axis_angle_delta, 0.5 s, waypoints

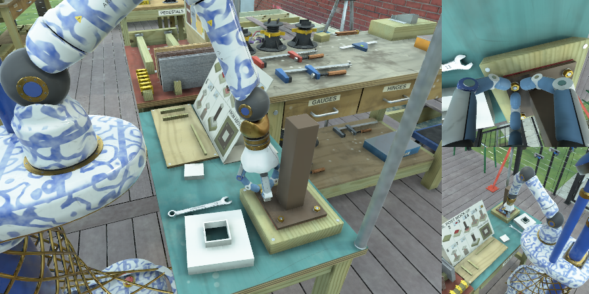R 496 -109 813, 14 -8 -99, 74 -65 16, 19, tips 0 -18 133, 16 9 133, -15 9 132. Base. Camera 224 -611 1349, 25 78 -57, 95 -31 -2

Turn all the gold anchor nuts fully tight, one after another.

position: 0.1 0.0 0.2; rotation: -0.15 -0.03 0.99 27.5; gripper: 2.0; thumb: 0.0 0.0 -0.1; index: 0.1 -0.1 0.0; middle: 0.1 0.1 0.0
base: 0.0 0.0 0.0
